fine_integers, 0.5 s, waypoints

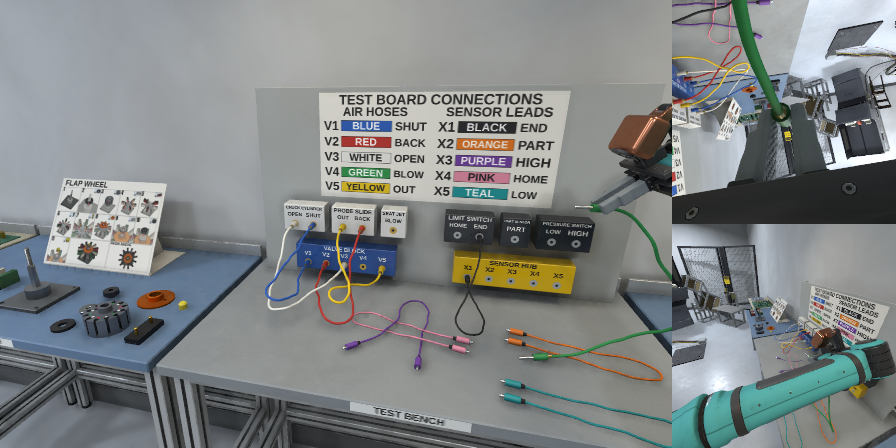R 598 105 363, -9 80 -59, -99 -11 0, 13. Base. Camera -131 469 563, 94 14 -33, 14 -99 -1
59811,10476,36271,-17632,15824,8953,1334,0,0,0

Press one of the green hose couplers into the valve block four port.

60374,16430,55801,-11703,17141,7606,3,0,-1,-2
